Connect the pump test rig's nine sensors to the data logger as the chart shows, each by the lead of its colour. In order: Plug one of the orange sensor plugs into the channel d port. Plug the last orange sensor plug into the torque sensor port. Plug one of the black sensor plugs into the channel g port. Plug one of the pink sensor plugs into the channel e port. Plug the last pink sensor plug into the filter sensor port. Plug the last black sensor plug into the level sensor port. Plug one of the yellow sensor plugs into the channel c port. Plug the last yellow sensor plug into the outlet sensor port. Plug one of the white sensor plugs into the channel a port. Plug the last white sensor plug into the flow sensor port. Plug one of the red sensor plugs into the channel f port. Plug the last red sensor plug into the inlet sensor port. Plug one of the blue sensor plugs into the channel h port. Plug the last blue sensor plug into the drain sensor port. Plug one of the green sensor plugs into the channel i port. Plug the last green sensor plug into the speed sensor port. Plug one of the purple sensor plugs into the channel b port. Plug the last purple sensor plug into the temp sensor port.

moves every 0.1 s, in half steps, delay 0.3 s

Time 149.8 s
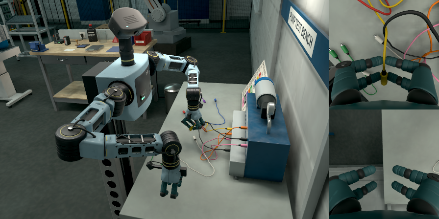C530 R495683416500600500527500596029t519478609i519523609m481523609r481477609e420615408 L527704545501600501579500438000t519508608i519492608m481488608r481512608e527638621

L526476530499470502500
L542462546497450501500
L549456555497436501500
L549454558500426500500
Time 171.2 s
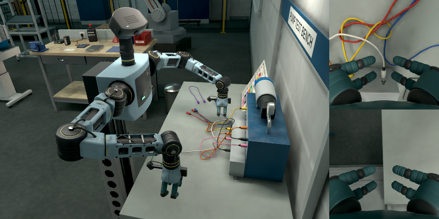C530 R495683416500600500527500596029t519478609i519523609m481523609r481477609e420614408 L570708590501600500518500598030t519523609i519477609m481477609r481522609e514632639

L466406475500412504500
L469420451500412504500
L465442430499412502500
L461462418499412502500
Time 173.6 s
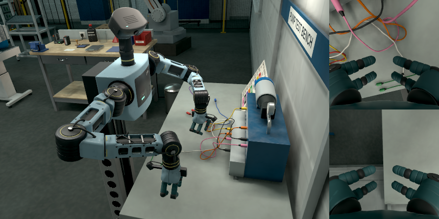C530 R495683416500600500527500596029t519478609i519523609m481523609r481477609e420614408 L535706534500600500442500419030t519523609i519477609m481477609r481522609e527649610

hold
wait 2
B497499500
B487496500
B472491500
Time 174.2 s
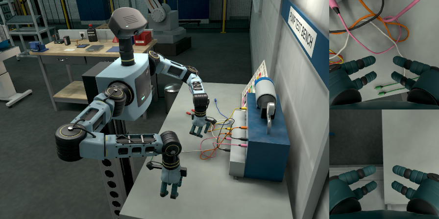C530 R495683416500600500527500596029t519478609i519523609m481523609r481477609e420614408 L535707534501600500442500419030t519523609i519477609m481477609r481522609e527650610

B457487500
B448484500
B445483499
B448483499
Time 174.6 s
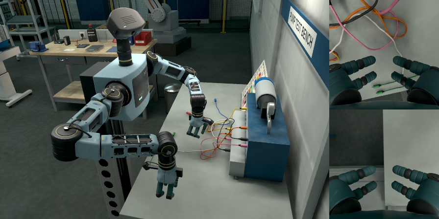C530 R486683416499600500527500596029t519478609i519523609m481523609r481477609e409614408 L525708533500600499442499419030t519523609i519477609m481477609r481522609e516650610

B457486500
B470491500
B486496500
hold
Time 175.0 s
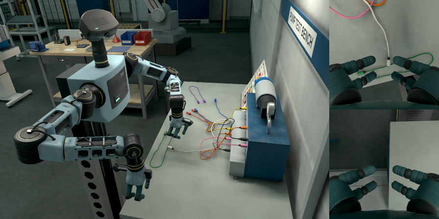C530 R463683415501600500528500596029t519478609i519523609m481523609r481477609e391614407 L503707532501600500441500419030t519523609i519477609m481477609r481522609e499650609

hold
hold
hold
hold
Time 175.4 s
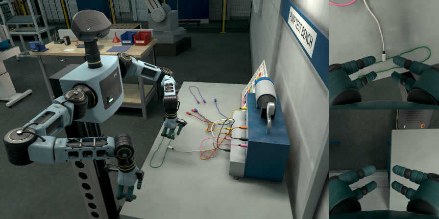C530 R458683415500600500528500596029t519478609i519523609m481523609r481477609e384615407 L498707533501600499441500419030t519523609i519477609m481477609r481522609e490649609

hold
hold
hold
hold
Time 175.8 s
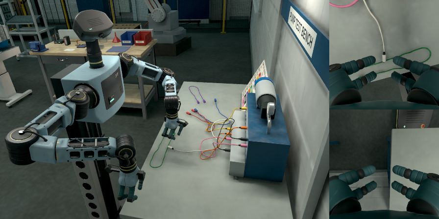C530 R458683414500600500528500596029t519478609i519523609m481523609r481477609e383614407 L498707532501600499441500419030t519523609i519477609m481477609r481522609e491650609

hold
hold
L496526502t500496500i500504500m500504500r500497500
L497558505t500496498i500506497m500506497r500494497
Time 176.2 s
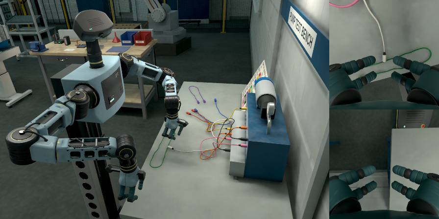C530 R459683414500600500528500596029t519478609i519523609m481523609r481477609e383614407 L499707532500600499441500419030t519523609i519477609m481477609r481522609e491650609

L497588505t500497500i500503500m500503500r500497500
L497600505t500495497i500508496m500508496r500491496
L496596502t500500501i500500501m500501500r500500501
L496582502t500500501i500499501m500499501
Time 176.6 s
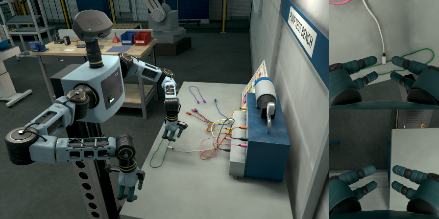C530 R458683415500600500528500596029t519478609i519523609m481523609r481477609e383614407 L498715532500600500441500419022t519520608i519481608m481481608r481519608e489652608

L496560502r500504502
L498538503
L498520503
hold
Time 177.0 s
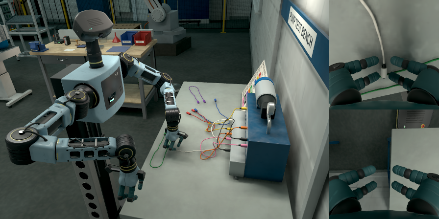C530 R458683414500600500528500596029t519478609i519523609m481523609r481477609e383614407 L498729532500600500441500419021t519519609i519482609m481482609r481518609e486657606

hold
hold
Lt500495500i500505500m500505500r500495500
hold
Lt500495500
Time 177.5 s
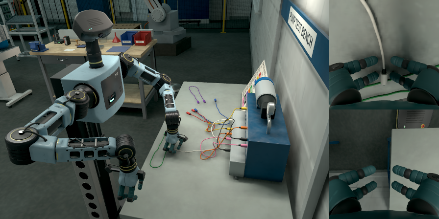C530 R458683414500600500528500596029t519478609i519523609m481523609r481477609e383614407 L498731532500600500441500419021t519519609i519481609m481481609r481519609e486658606

Lt500495500i500505500m500504500r500495500
Lt500495500i500505500m500500501r500500501
Lt500495500
Lt500495500i500505500
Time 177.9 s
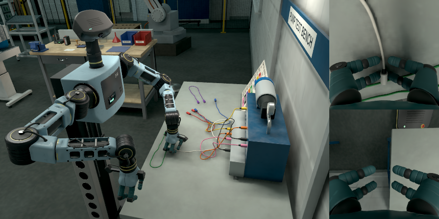C530 R458683415500600500528500596029t519478609i519523609m481523609r481477609e383614407 L498731533500600500441500419010t519513609i519486609m481486609r481514609e486658606

Lt500495500i500505500
Lt500495500i500505500
Lt500495500i500505500
Lt500495496i500508494m500509495r500491495
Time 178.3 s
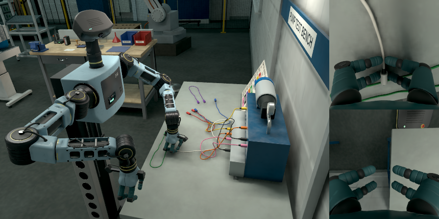C530 R458683415500600500528500596029t519478609i519523609m481523609r481477609e383614407 L498731533500600500441500419000t519507609i519491609m481486609r481514609e486658606

Lt500489490i500516485m500517487r500483487
L501504503t500485485i500522478m500522480r500478480
Lt500486486i500521479
L501488503t500487488i500519482m500520482r500480482e506490501
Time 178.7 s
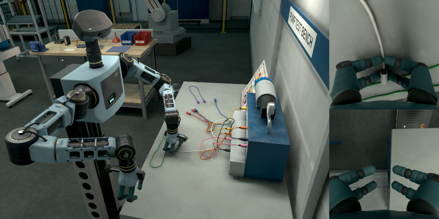C530 R458683414500600500528500596029t519478609i519523609m481523609r481477609e384615407 L498731532501600499441500419000t519506609i519492609m481488608r481513609e486658606

L501466503t500488489e510482506
L509430508e517470515
L520392517e521458527
L534372525e524448531
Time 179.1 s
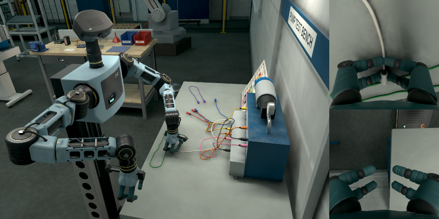C530 R458683415500600500528500596029t519478609i519523609m481523609r481477609e383614407 L498730533501600499441500419000t519504608i519494607m481488608r481512608e486657606

L539372528
L534400525
L520438517
hold
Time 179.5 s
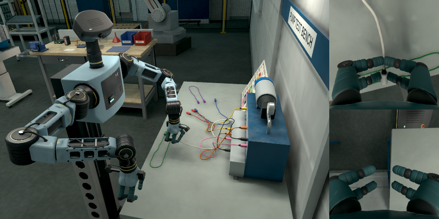C530 R458683415500600500528500596029t519478609i519523609m481523609r481477609e383615407 L502712535501600499442500419000t519504608i519494607m481488608r481512608e490649611

hold
hold
hold
L517494515
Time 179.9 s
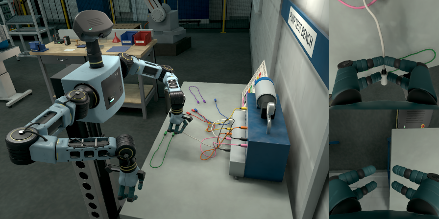C530 R459683415500600500528500596029t519478609i519523609m481523609r481477609e383615407 L505704537501600499441500419000t519504608i519494607m481488608r481512608e491646613

L538486530
L563478547499500497500
L575472557
L574472556
L562476549
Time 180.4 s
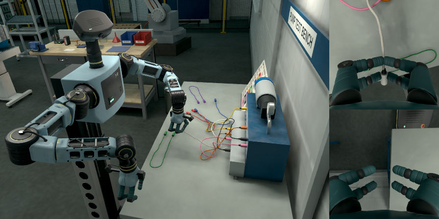C530 R458683414500600500528500596029t519478609i519523609m481523609r481477609e383615407 L509703540500600499441500419000t519504608i519494607m481488608r481512608e490645615

L538484530
L519492516
hold
hold
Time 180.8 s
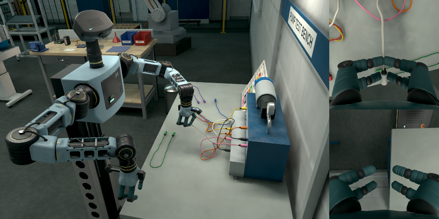C530 R459683415500600500528500596029t519478609i519523609m481523609r481477609e383615407 L520699548501600499441500419000t519504608i519494607m481488608r481512608e490641620

hold
B503501500
B511503500
L501500503 B523507500
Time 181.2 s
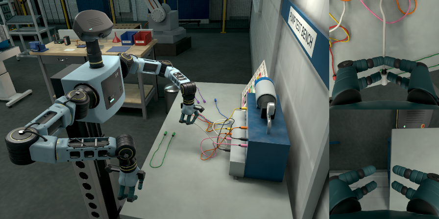C530 R458683415500600500528500596029t519478609i519523609m481523609r481477609e383615407 L522698549502600499441500419000t519504608i519494607m481488608r481512608e490641620

B534510501
B544513501
B550514501
B554516501
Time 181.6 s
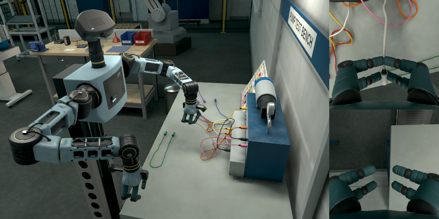C530 R466683415501600500528500596029t519478609i519523609m481523609r481477609e392615407 L529697550502600499441501419000t519504608i519494607m481488608r481512608e498641620

B554516501
B551515501
L493498503498500499500 B544512500
B536510500
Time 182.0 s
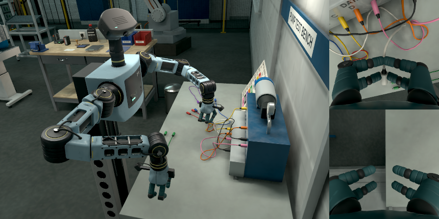C530 R490683415500600500527500596029t519478609i519523609m481523609r481477609e415615407 L553698550501600499442500419000t519504608i519494607m481488608r481512608e520641621

B525507500
B513504501
L495496501
hold
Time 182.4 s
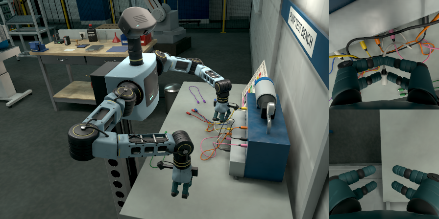C530 R507683416500600500527500596029t519478609i519523609m481523609r481477609e431614407 L569698551502600499442500419000t519504608i519494607m481488608r481512608e536641622

hold
hold
hold
hold
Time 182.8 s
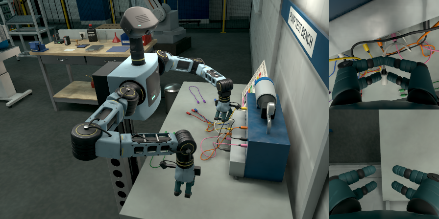C530 R506683416500600500527500596029t519478609i519523609m481523609r481477609e432614407 L569698551502600499442500419000t519504608i519494607m481488608r481512608e537641622

hold
hold
hold
hold
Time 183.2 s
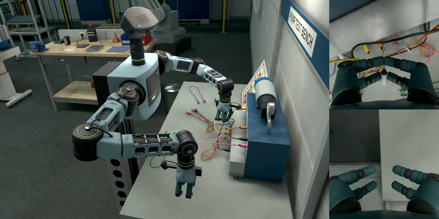C530 R508683416500600500527500596029t519478609i519523609m481523609r481477609e432615407 L570698551502600499442500419000t519504608i519494607m481488608r481512608e537641621

hold
L497496501500514500500
L494494499500530500500
L490490497500552500500
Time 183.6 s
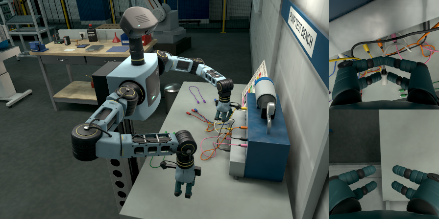C530 R507683416500600500527500596029t519478609i519523609m481523609r481477609e432615407 L570698551502600499442500419000t519504608i519494607m481488608r481512608e537641621

L490488494500566500500
L488488493500576500500
L488488493500580500500
L487490495500582500500
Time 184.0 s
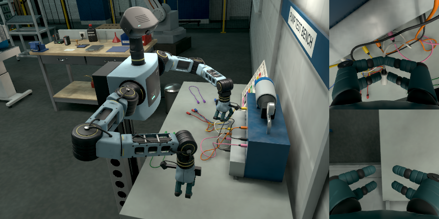C530 R507683416500600500527500596029t519478609i519523609m481523609r481477609e432615407 L569697550501600498424500434000t519504608i519494607m481488608r481512608e537640621

L488490497500584500500
L488490497500584500500
L488490500502584501500e505488499
L490490501502584501500e507482500
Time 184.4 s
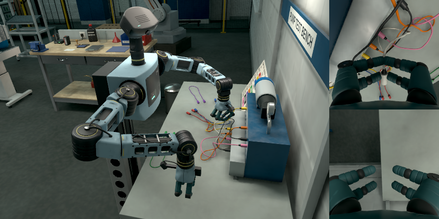C530 R507683416500600500527500596029t519478609i519523609m481523609r481477609e432615407 L567695549501600498403500475000t519504608i519494607m481488608r481512608e538639621

L490492501500582500500
L491492504500582500500
L491494507500582500500
L493494508500584500500
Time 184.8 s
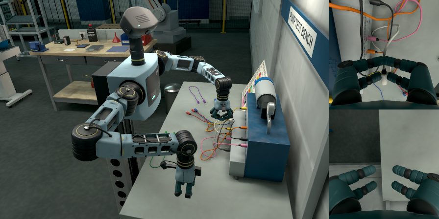C530 R507683416500600500527500596029t519478609i519523609m481523609r481477609e432615407 L565694548500600499403500523000t519504608i519495607m481488608r481512608e539637621

L495494509500584500500
L497494510500584500500
L498494511501584498500
L499496509501584498500
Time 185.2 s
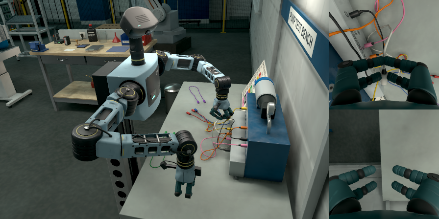C530 R507683416500600500527500596029t519478609i519523609m481523609r481477609e432615407 L564693549499600499424500565000t519504608i519495607m481488608r481512608e539635622

L501496510501584498500
L503496511500582500500
L506496513500582500500
L509496512501582498500e501486505
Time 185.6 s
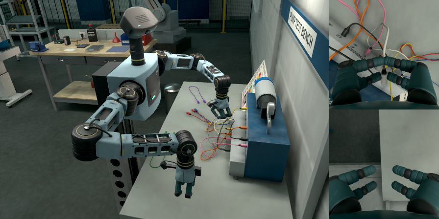C530 R507683416500600500527500596029t519478609i519523609m481523609r481477609e432615407 L564692550500600500462500593000t519504608i519495607m481488608r481512608e538634623

L517498510501580498500e504486500
L543500498501564498500
L572502485500544500500
L585506479
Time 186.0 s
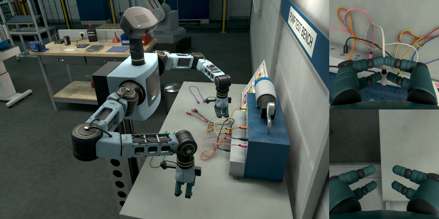C530 R507683416500600500527500596029t519478609i519523609m481523609r481477609e432615407 L566692552500600500508500600000t519504608i519495607m481488608r481512608e538632624

L578508479
L552508487
L525502494499500497500
L507500500
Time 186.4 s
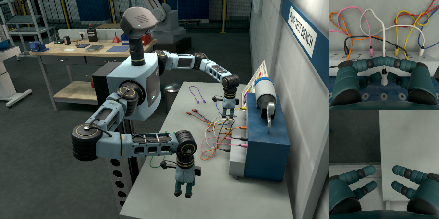C530 R507683416500600500527500596029t519478609i519523609m481523609r481477609e432615407 L578693550499600500527500596000t519504608i519495607m481488608r481512608e542633617

hold
hold
hold
hold
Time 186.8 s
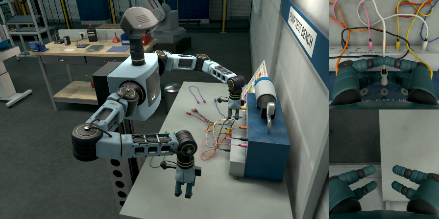C530 R507683416500600500527500596029t519478609i519523609m481523609r481477609e432615407 L581693549500600500527500596000t519504608i519495607m481488608r481512608e543633615

L513498498
L524498496
L527498493
L525498494
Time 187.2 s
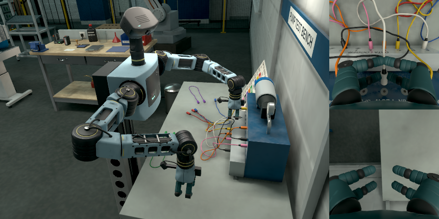C530 R507683416500600500527500596029t519478609i519523609m481523609r481477609e432615407 L582693549500600500527500596000t519504608i519495607m481488608r481512608e543633615

L521498496
L519498495
L519498495
L521500496
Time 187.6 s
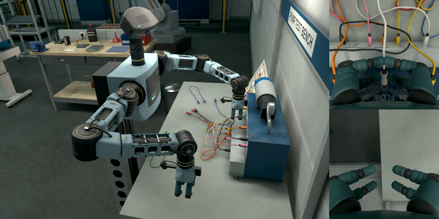C530 R507683416500600500527500596029t519478609i519523609m481523609r481477609e432615407 L587693547500600500527500596000t519504608i519495607m481488608r481512608e545633611

L525500494
L529500494
L526500495
L518500497
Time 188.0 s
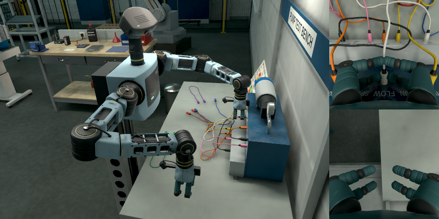C530 R507683416500600500527500596029t519478609i519523609m481523609r481477609e432615407 L589693547500600500527500596000t519504608i519495607m481488608r481512608e545633609

L507500500
L499500502
L498500503
hold
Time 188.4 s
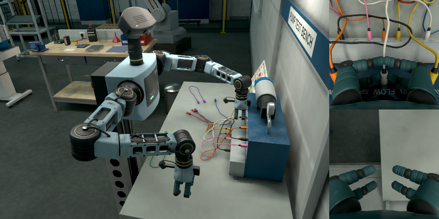C530 R506683416500600500527500596029t519478609i519523609m481523609r481477609e432615407 L590693547501600500527500596000t519504608i519495607m481488608r481512608e546633608

hold
hold
L499498502500500500500
hold
